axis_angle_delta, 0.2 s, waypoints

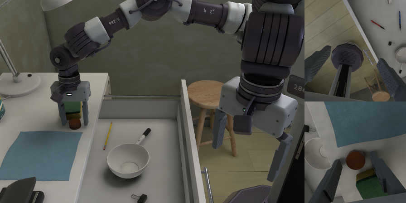R 571 -559 219, 10 10 -99, 71 -71 0, 60. L 535 -2 436, 0 0 -100, 0 -100 0, 104. Camera 933 163 830, -58 -59 -57, -71 70 0

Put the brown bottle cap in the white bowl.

right position: 0.0 0.0 0.1; gripper: 2.1
left position: 0.0 0.0 0.0; rotation: -0.79 -0.60 0.13 0.1
